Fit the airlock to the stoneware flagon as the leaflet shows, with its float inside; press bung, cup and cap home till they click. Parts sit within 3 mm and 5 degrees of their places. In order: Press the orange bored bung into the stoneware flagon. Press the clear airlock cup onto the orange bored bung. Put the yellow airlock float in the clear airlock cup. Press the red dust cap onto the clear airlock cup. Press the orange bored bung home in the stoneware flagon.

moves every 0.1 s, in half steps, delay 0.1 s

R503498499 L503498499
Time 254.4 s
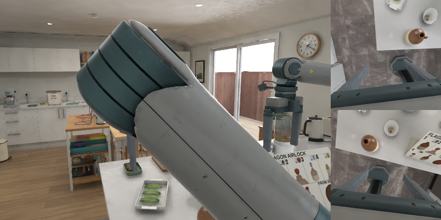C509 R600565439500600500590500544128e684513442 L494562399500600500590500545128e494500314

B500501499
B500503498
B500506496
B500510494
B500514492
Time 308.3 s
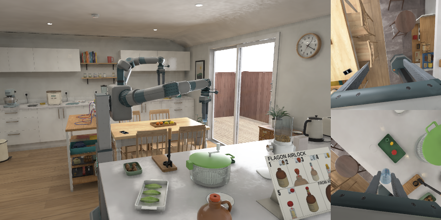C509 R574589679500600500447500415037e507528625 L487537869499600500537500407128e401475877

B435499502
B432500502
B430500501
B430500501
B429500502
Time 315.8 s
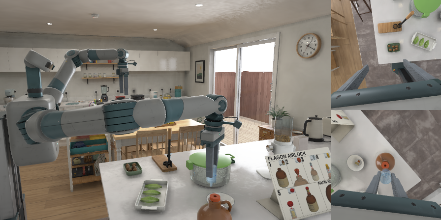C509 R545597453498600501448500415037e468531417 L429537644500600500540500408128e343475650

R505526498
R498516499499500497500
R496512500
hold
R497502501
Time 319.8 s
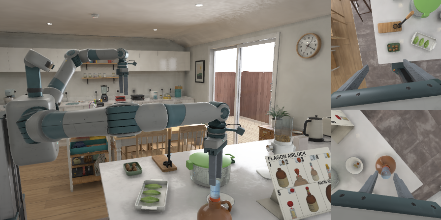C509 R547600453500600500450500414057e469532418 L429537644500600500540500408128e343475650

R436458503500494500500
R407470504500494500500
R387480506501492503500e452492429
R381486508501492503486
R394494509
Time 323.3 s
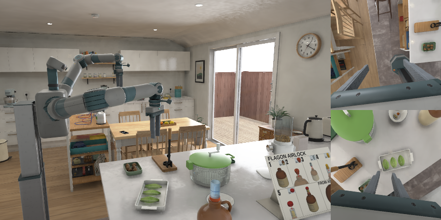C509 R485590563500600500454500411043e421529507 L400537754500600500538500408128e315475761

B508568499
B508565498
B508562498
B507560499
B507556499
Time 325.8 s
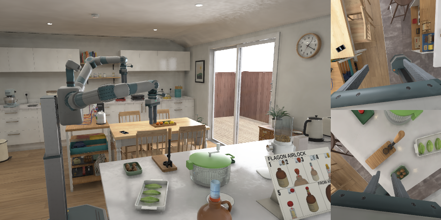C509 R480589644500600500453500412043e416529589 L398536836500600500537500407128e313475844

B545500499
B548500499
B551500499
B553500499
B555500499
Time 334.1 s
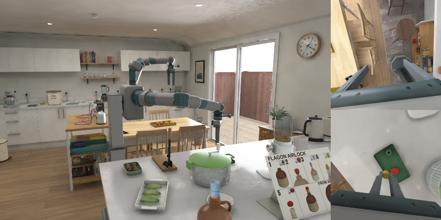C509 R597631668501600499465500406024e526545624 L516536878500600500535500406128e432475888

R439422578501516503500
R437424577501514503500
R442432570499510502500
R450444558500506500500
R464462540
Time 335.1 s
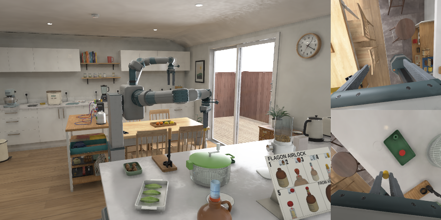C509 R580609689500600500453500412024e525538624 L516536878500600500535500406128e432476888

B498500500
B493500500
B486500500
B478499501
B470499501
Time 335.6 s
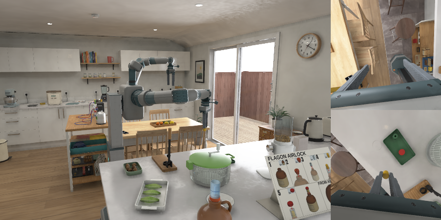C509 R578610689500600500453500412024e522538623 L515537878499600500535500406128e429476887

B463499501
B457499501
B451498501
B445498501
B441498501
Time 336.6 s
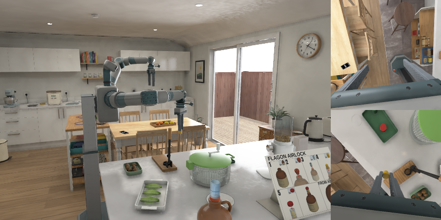C509 R525609669500600500454500411024e471538602 L460536857500600500536500407128e375476866

B429498502
B430497502
B432497502
B435498501
B438499501
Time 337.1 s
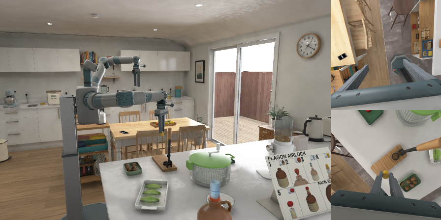C509 R490609655500600500455500411024e437538588 L424536842500600500537500407128e339476851

B443498501
B448498502
B453499502
B459499501
B466499500
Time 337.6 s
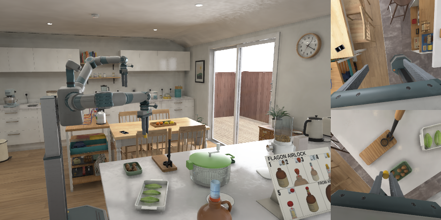C509 R462609644500600500455500411024e410538577 L395536831500600500537500407128e310476839

B472499500
B480499501
B488499501
hold
B499497500
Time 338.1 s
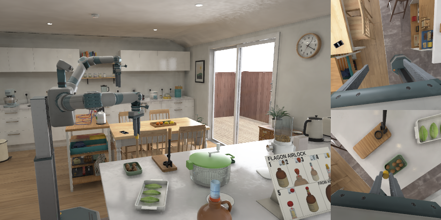C509 R450609638500600500456500410024e398538572 L382536826500600500537500407128e298476833

B499493500
B498487500
B498481500
B497475501
B496469501
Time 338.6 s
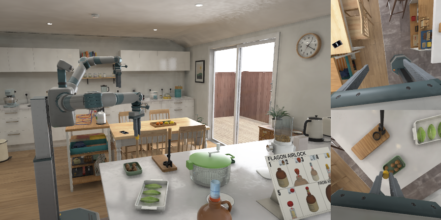C509 R451609634500600499456500410024e398538566 L383537822500600499537499407128e298476828

B495464500
B495460500
B495456501
B494451502
B493447501
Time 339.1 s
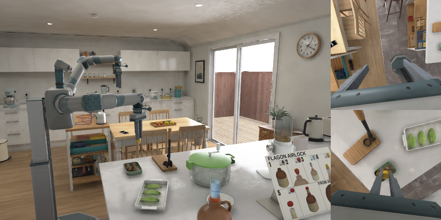C509 R456609614500600500456500410024e404538547 L388537801500600499538500407128e303476808

B493444501
B493441501
B492438501
B491435501
B491433502
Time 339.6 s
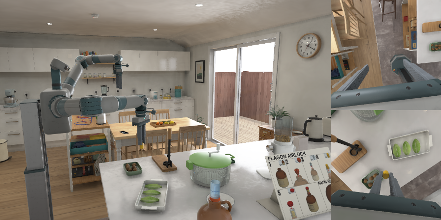C509 R465609584500600500456500410024e412538517 L396536771500600500538500408128e311476778

B492431502
B492430501
B491430501
B491430501
B491430501
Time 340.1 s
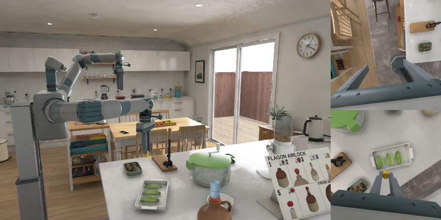C509 R475609548500600500457500410024e423538481 L405536734500600500539500408128e320476741

B491431502
B491432502
B492434501
B492436501
B492438501
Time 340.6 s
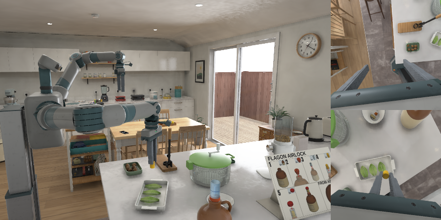C509 R485609512500600500457500410024e433538444 L414536698500600500539500408128e329476704

B493441501
B494444501
B494448501
B494452501
B494457501
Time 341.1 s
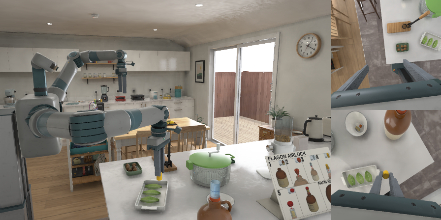C509 R494610482500600500458500409024e443538414 L422536667500600500539500408128e337476674

B495461501
B495466501
B496471501
B497477500
B498482500
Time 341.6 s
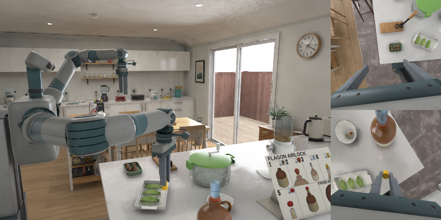C509 R500610463500600500458500409024e449538395 L427536648500600500540500408128e342476654

B498488500
B499493500
hold
hold
hold
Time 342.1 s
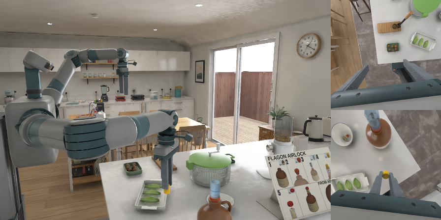C509 R501609457500600500458500409024e450538389 L429536642500600500540500408128e344476648

hold
hold
R530480496500502500500
R564462493500504500500
R595446491500506500500
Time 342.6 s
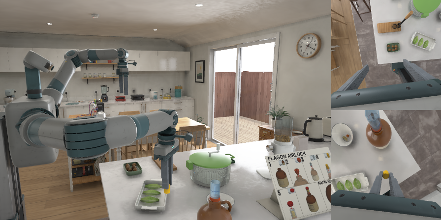C509 R503609457500600500458500409024e451538389 L429536642500600500540500408128e344476648

R610444488500508500500
R617444487499510497500
R619446486499512497500e550468576
R619452486499510497500
R615460486499508497500
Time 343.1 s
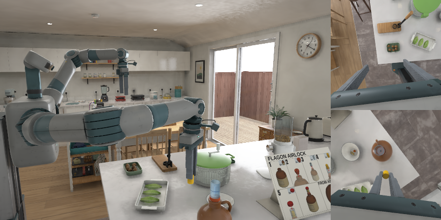C509 R527597454499600501452500412024e460533402 L429537643500600500540500408128e344476648

R594482490497506497500
R570502493
R539508495
hold
hold
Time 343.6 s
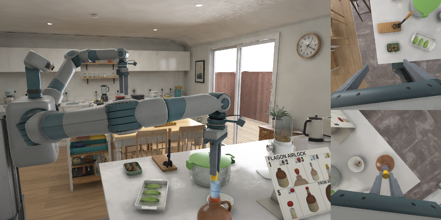C509 R547594452499600500448499415024e469531418 L429537643500600500540500408128e343476648

R496498500501500498500
R496498500
hold
hold
R498504504
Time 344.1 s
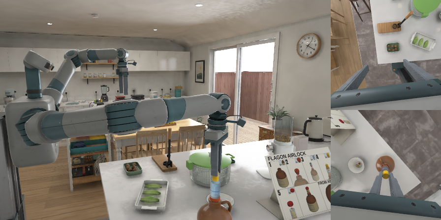C509 R548594452500600500448500415024e469531417 L429536642500600500540500408128e343476648

R498510506
R498518504
R497524503
R497526501
R497524501
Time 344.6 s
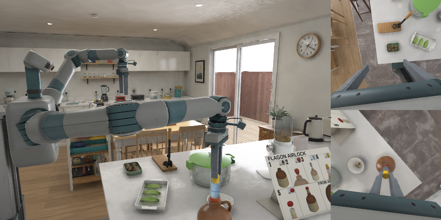C509 R548597453500600500448500415024e470532418 L429536643500600500540500408128e343476648

R497518501
R496514500
hold
hold
hold
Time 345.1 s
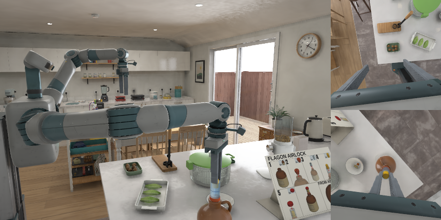C509 R548602453500600500448500415024e470535417 L429536642500600500540500408128e343476648

R497498501500500500514
R497498501500500500513
hold
hold
R496492498
R496472498
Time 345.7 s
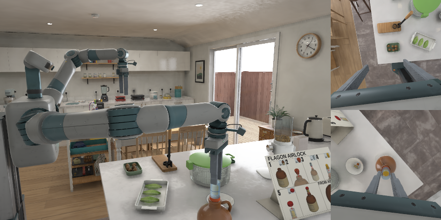C509 R548602453500600500448500415037e470535417 L429536643500600500540500408128e343476648

R496452500
R481448503
R462460503
R431482503e470488452
R404502505500500500523e461496433
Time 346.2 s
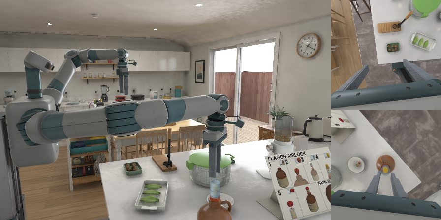C509 R546595453500600500448500415037e468531415 L429536643500600500540500408128e343476648

R388516506
R386522507501498503500
R399524507
R421520505
R452512505
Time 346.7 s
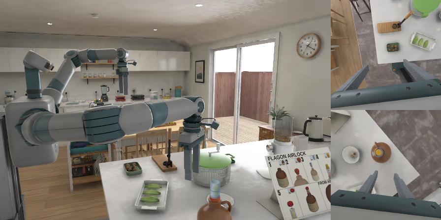C509 R524598454501600500449500414060e458533399 L429536642500600500540500408128e344476648

hold
hold
hold
hold
hold
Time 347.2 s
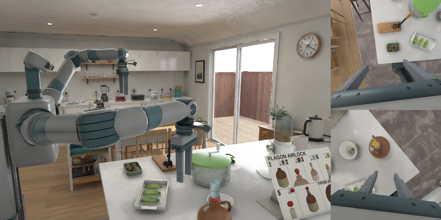C509 R518599455500600500449500414060e456534396 L429536643500600500540500408128e344476648

hold
R496498498
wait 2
B500501500
B501505500
B501511500
B502518500
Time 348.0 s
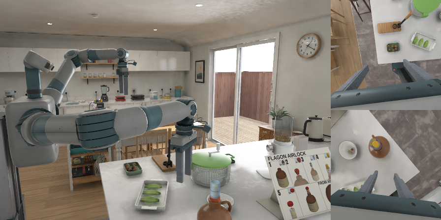C509 R518600455499600500449500414060e455534397 L429536643500600500540500408128e343476649

B503524500
B504529499
B504534499
B505539500
B505544500
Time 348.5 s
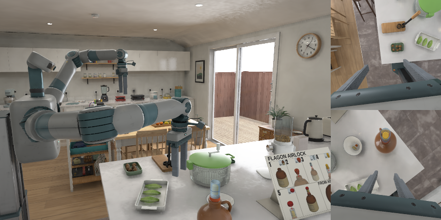C509 R514599468500600500449500414060e452534410 L425537657500600500540500408128e340476662

B506549499
B506553499
B507557499
B507560499
B508563499
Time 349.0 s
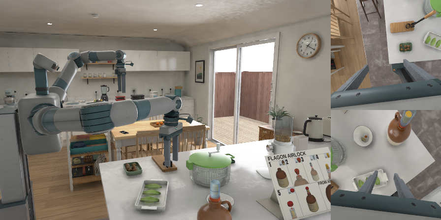C509 R506600494499600500448500414060e443534436 L418536683500600500539500408128e332476689

B508566499
B508569499
B508570499
B509571499
B509572499
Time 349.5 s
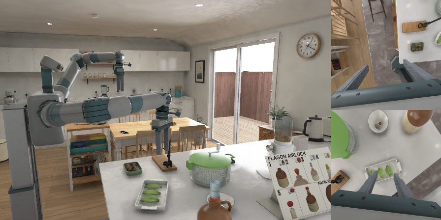C509 R495600529499600500448500415060e433534471 L408536718500600500539500408128e323476724

B509573499
B509573499
B509572499
B508570499
B508568499
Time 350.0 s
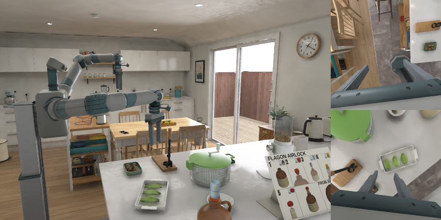C509 R484599567499600500448500415060e422534509 L398536756500600500539500408128e313476763

B508567499
B508564500
B507561500
B507558499
B506554499
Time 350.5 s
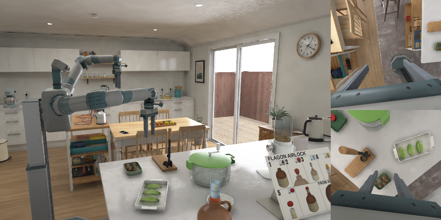C509 R474599602500600500448500415060e412534544 L388537791500600500538500408128e303476798

B506549499
B505545499
B505540499
B504535500
B504529500
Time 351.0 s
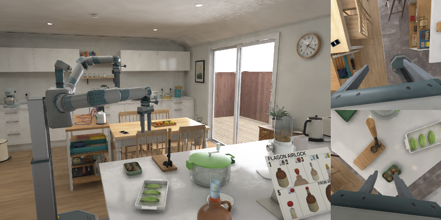C509 R467599627500600500447500415060e404534569 L382537817500600499538500408128e297476823

B503524500
B502518500
B501513500
B501507500
B502502500
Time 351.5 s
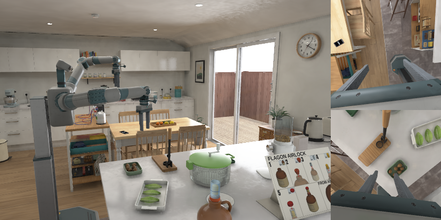C509 R464599639500600500447500415060e401534581 L378537829500600499538500408128e293476835

B505499500
B509499499
B515500499
B520500500
B525500500
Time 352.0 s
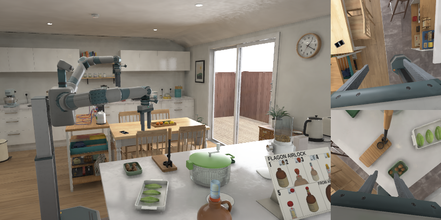C509 R467599639500600500447500415060e404534583 L382536829500600500538500407128e297476837

B529500499
B533501499
B537500500
B541500499
B544500499
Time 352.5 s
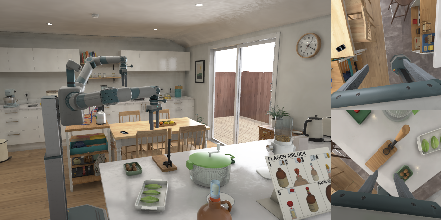C509 R483599646500600500447500415060e420534589 L398536836500600500538500407128e313476843

B547500499
B550500499
B553500499
B554500499
B555500499
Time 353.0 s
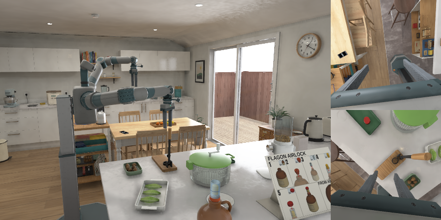C509 R507599655500600500447500415060e444534598 L423536845500600500537500407128e338476853

B557500499
B558500499
B557500499
B556500499
B556500500
